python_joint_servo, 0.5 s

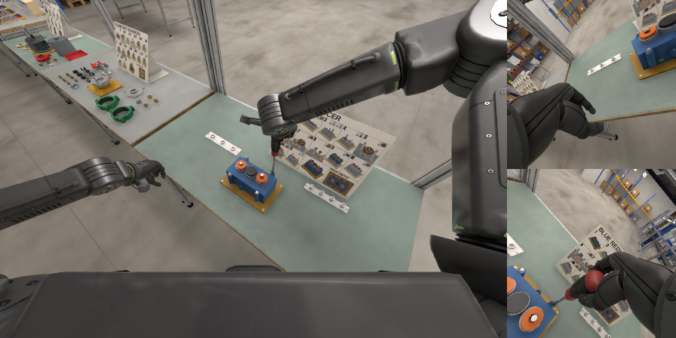R joints 118 18 -127 113 70 -73 124, 506 -75 1146, 0 0 -100, 89 -46 0, 23, tips 13 20 104, 20 56 106, 5 55 105, -9 36 47, -18 35 42. L joints 35 87 -61 127 42 -42 50, 421 325 1042, 0 0 -100, -99 17 0, 10, tips 13 -24 105, 13 -56 106, 5 -37 62, -9 -34 55, -18 -33 50. Torso joints 893. Base. Head 0 56. Camera 125 4 1551, 56 0 -83, 0 -100 0
right.servo_j([2.054, 0.323, -2.210, 1.971, 1.225, -1.281, 2.165])
right.gripper.move(0.023)
right.move_thumb(0.013, 0.020, 0.104)
right.move_index(0.020, 0.056, 0.106)
right.move_middle(0.005, 0.055, 0.105)
right.move_ring(-0.009, 0.036, 0.047)
right.move_little(-0.018, 0.035, 0.042)
left.servo_j([0.608, 1.511, -1.072, 2.215, 0.731, -0.742, 0.868])
left.gripper.move(0.010)
left.move_thumb(0.013, -0.024, 0.105)
left.move_index(0.013, -0.056, 0.106)
left.move_middle(0.005, -0.037, 0.062)
left.move_ring(-0.009, -0.034, 0.055)
left.move_little(-0.018, -0.033, 0.050)
torso.move(0.893)
base.move(0.000, 0.000, 0.000)
head.move(0.001, 0.976)

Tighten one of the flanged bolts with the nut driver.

right.servo_j([2.055, 0.322, -2.209, 1.967, 1.231, -1.281, 2.157])
right.gripper.move(0.009)
right.move_thumb(0.014, 0.029, 0.103)
right.move_index(0.020, 0.050, 0.104)
right.move_middle(0.005, 0.053, 0.104)
right.move_little(-0.018, 0.034, 0.043)
left.servo_j([0.608, 1.511, -1.072, 2.214, 0.731, -0.740, 0.868])
left.move_thumb(0.013, -0.023, 0.105)
left.move_index(0.013, -0.055, 0.106)
left.move_middle(0.005, -0.036, 0.062)
head.move(-0.002, 0.976)
